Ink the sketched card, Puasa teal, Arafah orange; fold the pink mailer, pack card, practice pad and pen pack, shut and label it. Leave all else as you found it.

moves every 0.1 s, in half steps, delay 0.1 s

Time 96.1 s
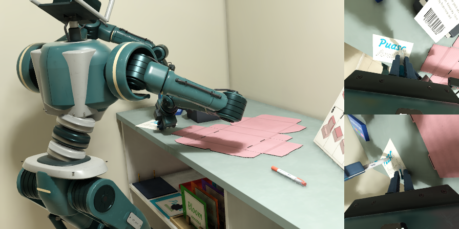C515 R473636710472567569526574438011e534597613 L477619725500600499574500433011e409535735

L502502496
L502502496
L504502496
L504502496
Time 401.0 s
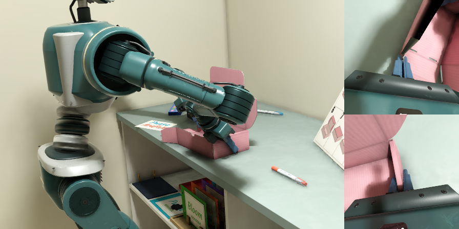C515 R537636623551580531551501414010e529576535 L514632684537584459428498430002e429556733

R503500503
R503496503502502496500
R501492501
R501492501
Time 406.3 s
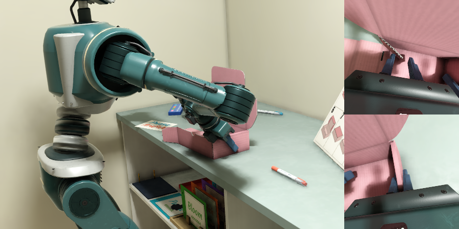C515 R537635623553579531550500414009e529576536 L523632660546585526550499414035e461576710

hold
hold
hold
L503502500
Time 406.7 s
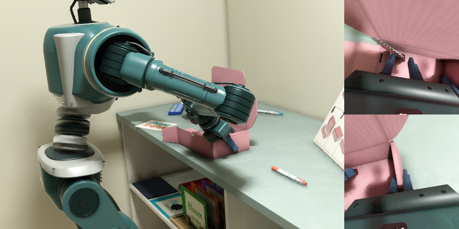C515 R537635623553579531550500414009e529576536 L524632661546585526550499414035e462576710

L504500502
L499494499
L493486496
L485468490
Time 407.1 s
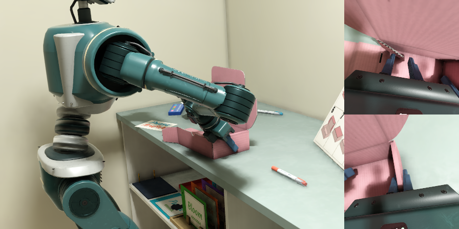C515 R537635623553579531550500414009e529576536 L523630660546585526550499414035e462575710

L476452487500500500464
L464450488497500503500
L452456490494500508500e493480515
L439470497487500515500e478484526
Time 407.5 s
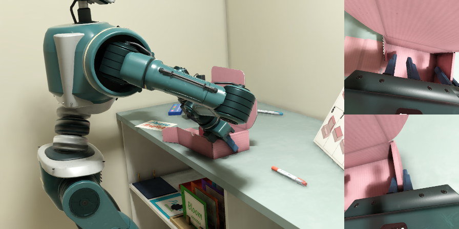C515 R537635623553579531550500414009e529576536 L516620658544586524550498413018e461572712

L428484502481502521500e461492534
L421496507478502524500e450498540
L421496507478502524500e447498540
L421496507477502525500e444496537
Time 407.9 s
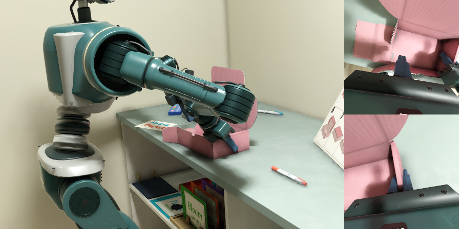C515 R537635623553579531551500414009e529576536 L499617658530595510549493413000e451571720

L422496508477502525500
L423494507478502524500
L425498508478502524500
L439518506483502519500
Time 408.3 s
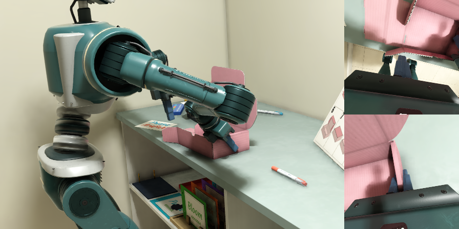C515 R537635623553579531551500414009e529576536 L482616660513599493550487414000e437569728

L459540503488502514500
L477550502
L493552504
L500542500
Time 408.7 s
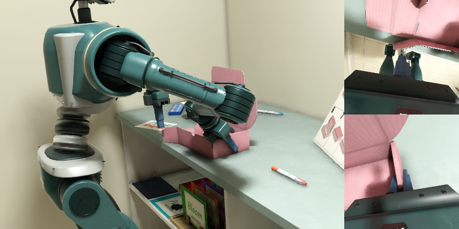C515 R537635623553579531551500414009e529576536 L476626661507599487550486415000e430573729

L501530499
L501516499
hold
hold
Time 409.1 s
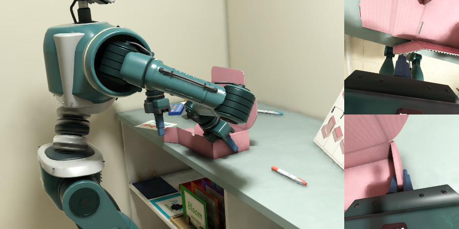C515 R537635623553579531551500414009e529576536 L476630660507599488550486415000e430575728

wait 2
L507500513
L512500524
L516500529
L521500527
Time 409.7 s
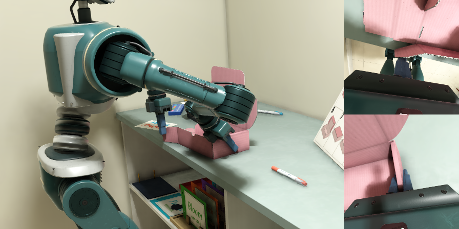C515 R537635623553579531551500414009e529576536 L478630665507599487550486415000e428573729

L523500525499500501500
L525500523
L529500519e508490500
L534500515e516492499
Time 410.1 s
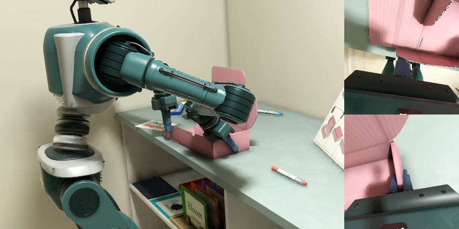C515 R537635623553579531550500414009e529576536 L484630670506599487550485415000e428572730

L537500509
L538502505
L540500498
L540500490
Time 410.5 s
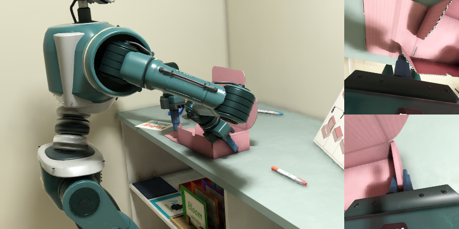C515 R537635623553579530550500413009e529576536 L492630671506599487550485415000e434572728

L540498481
L536498474
L529498472
L520500472
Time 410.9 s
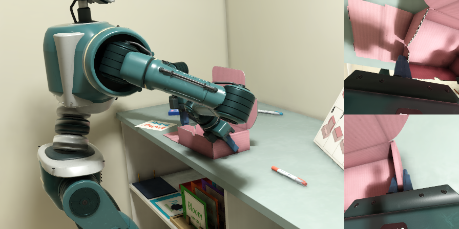C515 R537635623553579530550500413009e529576536 L499630666506599487550486415000e442574724

L516500468
L512502466
L505502465
L498502466
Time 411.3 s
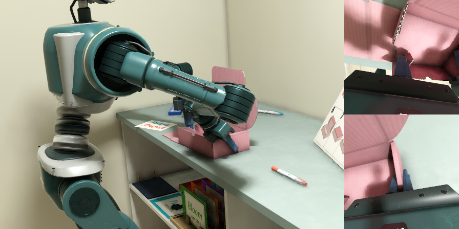C515 R537635623553579531550500414009e529576536 L502630658506599487550486415000e448576720

L494500470
L492500474
L492500480
L495500486
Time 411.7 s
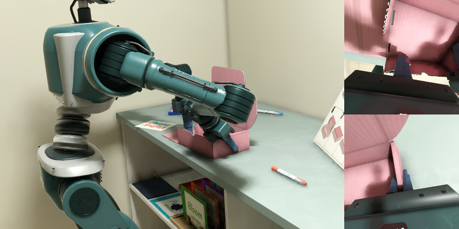C515 R537635623553579531551500414009e529576536 L501630653507599487550485415000e450577718

L497500491
hold
hold
L500488500
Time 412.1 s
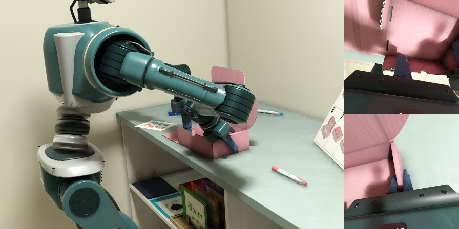C515 R537635623553579531551500414009e529576536 L500630652507599487550485415000e451577717

L501472501e506480506
L504454507
L501446518503500500500
L490458545507500504500
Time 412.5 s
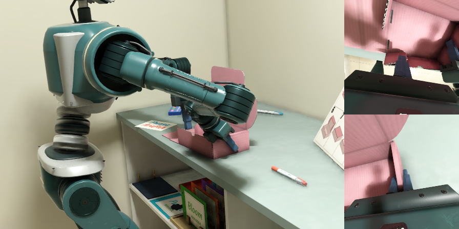C515 R537635623553579531551500414009e529576536 L500621653507599488550486415000e452572719

L481478573511500509500
L477494589513500507500
L472504590513500507500
L472512587508500506500
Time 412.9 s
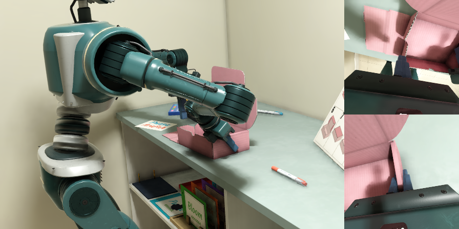C515 R537635623553579531551500414009e529576536 L495618671501600496551496414000e442568726

L472522587506500503500
L472528587
L474532583
L475534579e440486516
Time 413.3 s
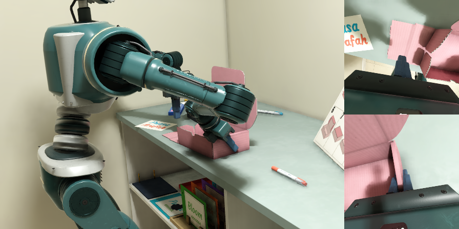C515 R537635623553579531551500414009e529576536 L489624690500600498550499414000e427566732

L477538569
L485542545
L491548522
L497540508
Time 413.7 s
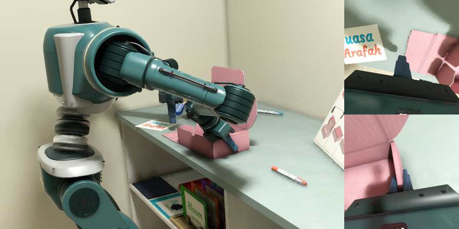C515 R537635623553579531551500414009e529576536 L485633701500600498550499414000e419566733

L499526501
L500514500
hold
hold
